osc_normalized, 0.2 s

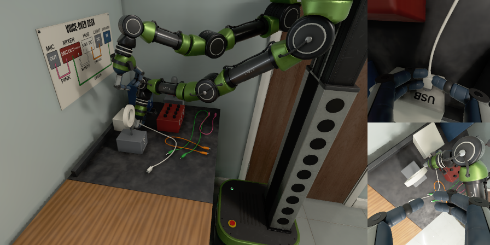R 673 179 323, -7 -27 -96, -50 -82 26, 17, tips 0 -18 129, 12 16 130, -12 17 131. L 719 29 35, 18 -22 -96, 4 98 -21, 8, tips 0 13 128, 12 -9 130, -12 -15 130. Base. Camera 328 952 688, 14 -83 -54, -98 -18 2

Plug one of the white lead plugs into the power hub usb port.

[0.000, 0.000, 0.000, 0.000, 0.000, 0.000, 0.73, 0.000, 0.000, 0.000, 0.000, 0.000, 0.000, 0.000, 0.000, 0.000, 0.000, 0.000, 0.000, 0.000, 0.000, 0.000, 1.00, 0.000, 0.000, 0.000, 0.000, 0.000, 0.000, 0.000, 0.000, 0.000, 0.000, 0.000, 0.000]
